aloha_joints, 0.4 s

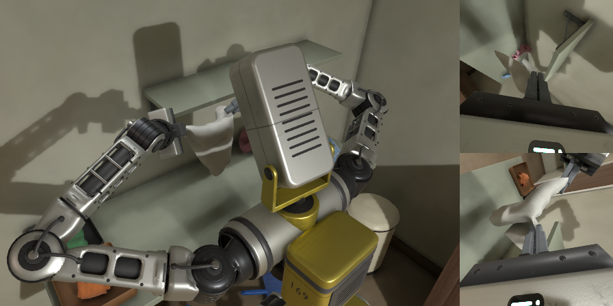R joints 107 67 -73 114 -49 60 -111, 396 -125 376, 25 83 -51, 15 48 86, 2. L joints 114 55 -75 126 96 -54 -38, 394 47 381, 51 -70 -50, 57 -16 80, 2. Torso joints 323. Base. Camera -303 468 917, 61 -52 -60, -65 -76 0
[1.983, 0.956, -1.303, 2.207, 1.676, -0.942, -0.672, 0.02, 1.864, 1.175, -1.280, 1.997, -0.851, 1.040, -1.942, 0.02, 0.323, 0.000, 0.000, 0.000]

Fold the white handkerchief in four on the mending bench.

[2.093, 0.881, -1.321, 2.190, 1.546, -1.085, -0.672, 0.00, 1.836, 1.209, -1.315, 2.044, -0.887, 1.009, -1.948, 0.00, 0.323, 0.000, 0.000, 0.000]
